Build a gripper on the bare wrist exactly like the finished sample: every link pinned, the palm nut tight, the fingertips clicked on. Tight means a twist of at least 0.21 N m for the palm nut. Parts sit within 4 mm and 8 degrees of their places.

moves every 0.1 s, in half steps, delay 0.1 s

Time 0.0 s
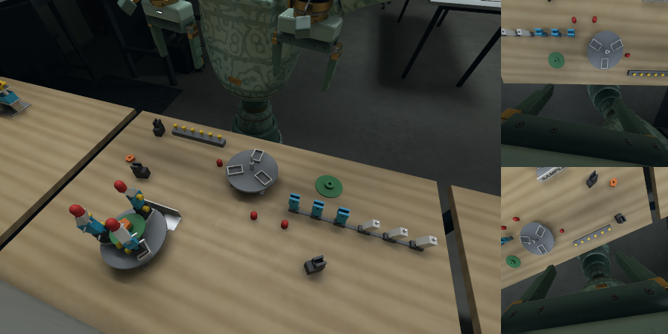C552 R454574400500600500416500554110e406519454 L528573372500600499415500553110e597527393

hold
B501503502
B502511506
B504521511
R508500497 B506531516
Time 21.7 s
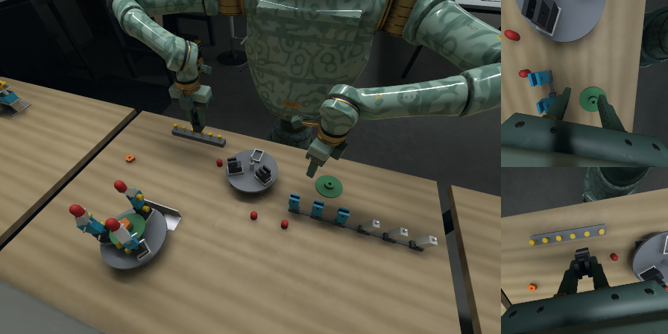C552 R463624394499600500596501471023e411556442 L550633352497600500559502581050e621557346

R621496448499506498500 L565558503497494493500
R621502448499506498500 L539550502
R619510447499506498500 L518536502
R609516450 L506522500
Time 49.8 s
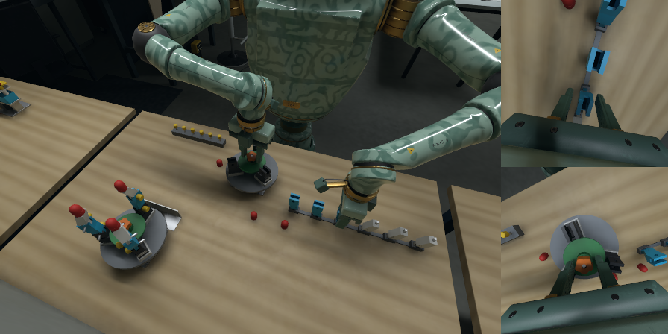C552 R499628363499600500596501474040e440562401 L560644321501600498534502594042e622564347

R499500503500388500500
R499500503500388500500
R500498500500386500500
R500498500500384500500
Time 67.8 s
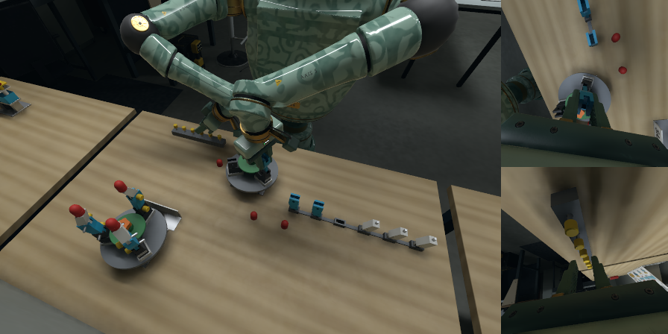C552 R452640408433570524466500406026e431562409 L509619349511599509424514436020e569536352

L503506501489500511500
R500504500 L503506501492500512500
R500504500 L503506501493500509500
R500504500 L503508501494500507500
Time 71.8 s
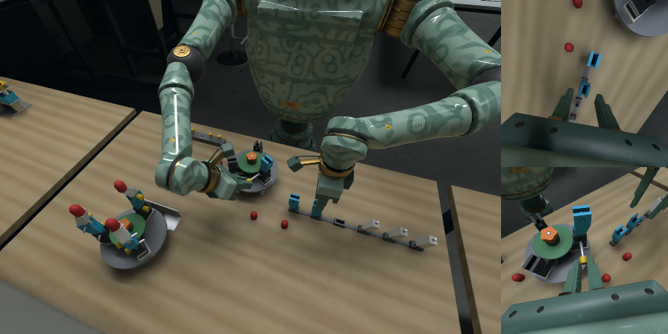C552 R497631342562570535563483424012e459573393 L545633327501600499532500595040e613566345

L503522501
L500508500500500500500
R501500502
hold
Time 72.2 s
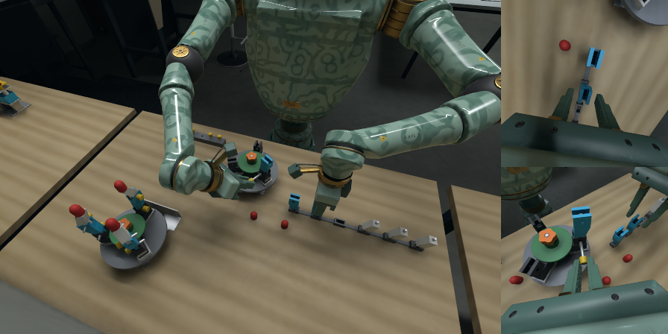C552 R498631343562570535563483424012e459574393 L545638327501600499534501594040e613568345

hold
hold
R501498504 L500500500
R505498507498498501500 L500504500
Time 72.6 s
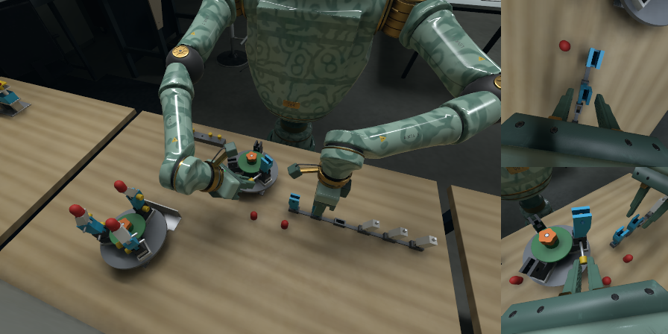C552 R498631343562570536563483424012e458574393 L545638327501600499534501594040e613568345

R507500508 L499506503
R509500507 L501508502
R509500507 L501508502
R507498508 L500506500
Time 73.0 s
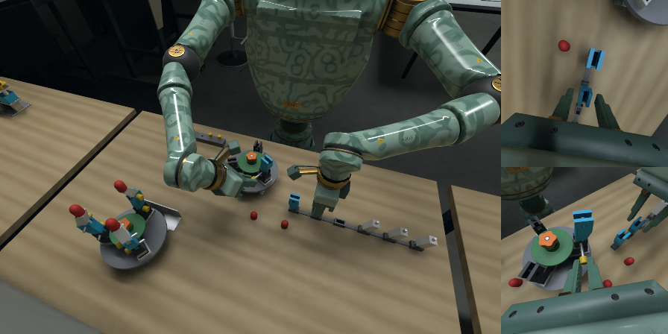C552 R500632344561571535564483425012e456574394 L545639327501600499534501594040e613569345

R508498510 L500506500
R510498509 L499506503
R510500509 L499506503
R509500507 L500508500
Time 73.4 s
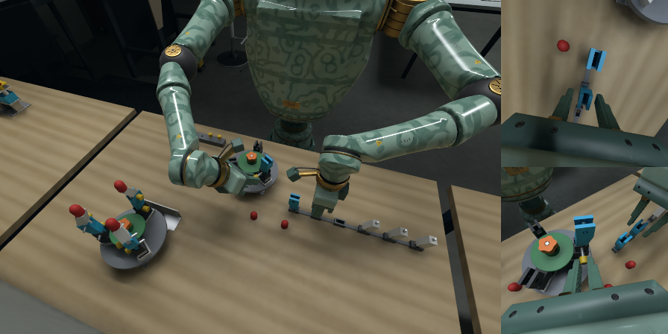C552 R501631346561571535564483425012e454574395 L545641327501600499534501594040e612570345

R509498507 L500508500
R507498508 L501506502
R508498510 L501506502
R510500509 L501506502
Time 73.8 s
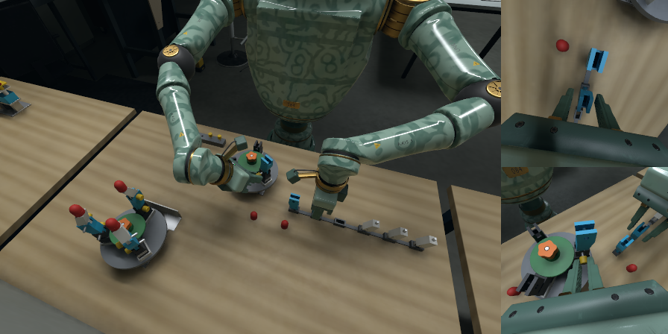C552 R503631348561571535564483425012e452575396 L545643327501600499534501594040e612571346

R510500509 L500508500
R507498508 L500506500
hold
hold
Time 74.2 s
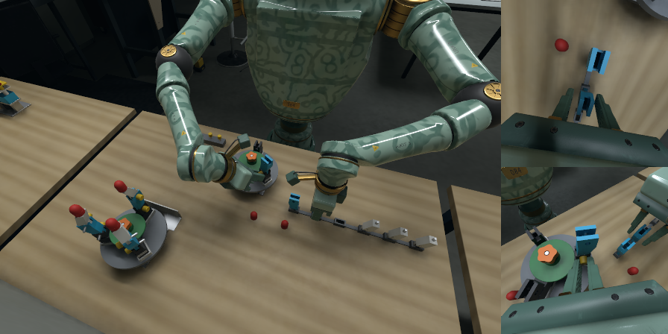C552 R505631349561571535563483425012e451575397 L545644327501600499534501594040e612572346

hold
hold
R501498502500500500500
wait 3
R501500502500500500510 L501500502500500500460
R501500502500500500509
hold
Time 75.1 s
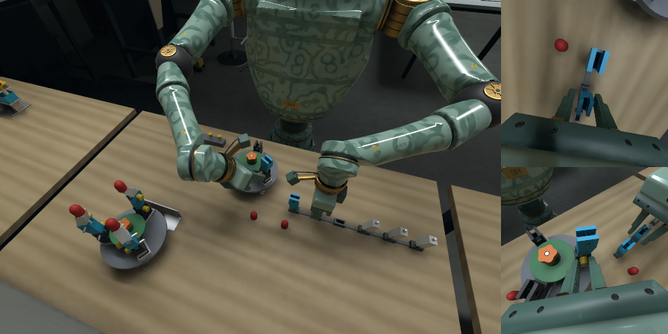C552 R505631349561571535563483425021e451575397 L545644327501600499534501594020e612572346

hold
hold
R494494496 L500492500
R487486488 L500484500
R470470482498494501500 L501468502
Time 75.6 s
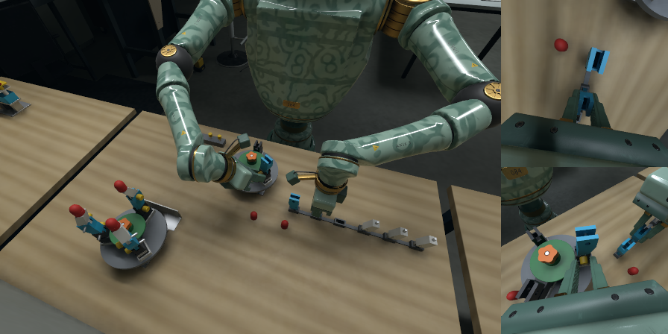C552 R504631348561571535563483425021e452574396 L545643327501600499534501594020e612571346

R448450477493484505500 L499452503
R438436494480464516500 L493434505500498500500
R435432527465438526500 L485418510502494499500
R438448551452420527500 L472412517506490498500
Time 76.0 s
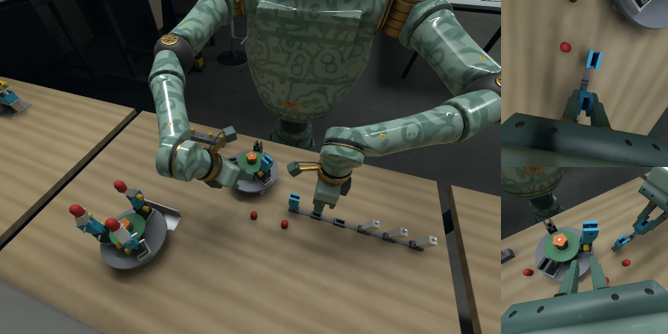C552 R492620346548579538578481441021e449560395 L544631327500600499533501594020e612563344

R448472560446414522500 L462414523507488497500
R457490561444414515500 L450420527507484497500
R462502563440414505500 L441426531509480496500
R471510564440414495500 L433438538510478498500
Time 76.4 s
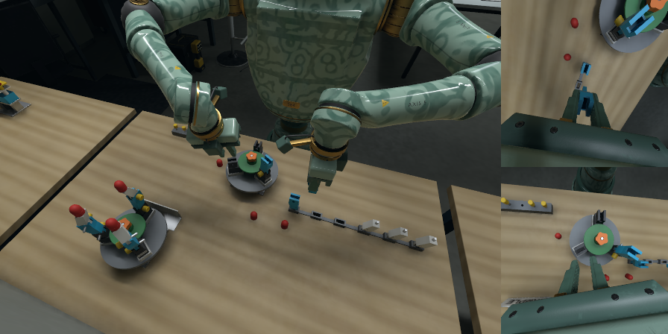C552 R483614357517596524599483499021e436550404 L536615331501600503524497597020e606554343

R477516564441414486500 L424446542510478498500
R483522564445416474500 L420458543511480500500
R487524567449416466500 L416470542511478500500
R490526566457420459500 L417486542509480501500
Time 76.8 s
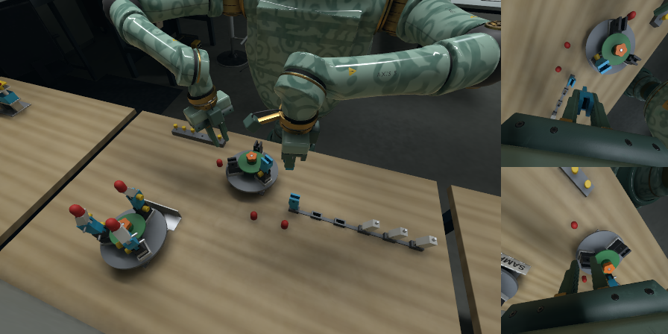C552 R477619372526596488569490572021e413556436 L517603341501599512506488599020e586544345

R494526562468426454500 L423496540507482502500
R494528564476430453500 L427506538507482502500
R490532570484434451500 L428518536507484502500
R487536573490438450500 L432526534507486502500
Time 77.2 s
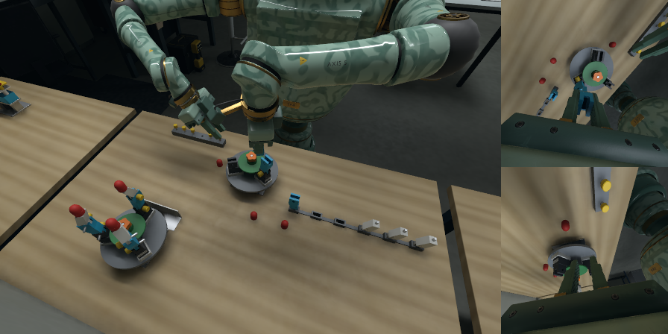C552 R476625387562578492517497598021e409565454 L500603350499598518491482598020e570545349

R487542569495450457500 L439534531505488502500
R486548561499466470500 L448544526503490503500
R490544542501482485500 L463548520503494503500
R496532518 L478542510501498502500
